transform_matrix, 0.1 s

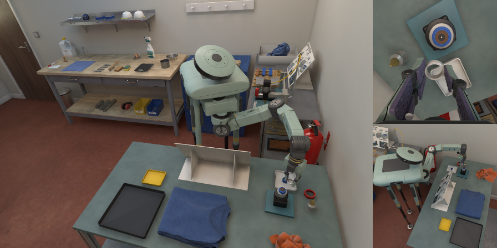R 709 220 998, 0 0 -100, -82 -58 0, 32. Base. Camera 1417 -319 1977, -80 6 -59, 15 98 -11
matrix: 0.577 -0.817 -0.002 0.709 -0.817 -0.577 0.002 0.220 -0.003 0.000 -1.000 0.998; gripper: 0.032
base: 0.000 0.000 0.000

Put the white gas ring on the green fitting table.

matrix: 0.577 -0.817 -0.003 0.687 -0.817 -0.577 0.003 0.266 -0.005 0.001 -1.000 0.975; gripper: 0.019
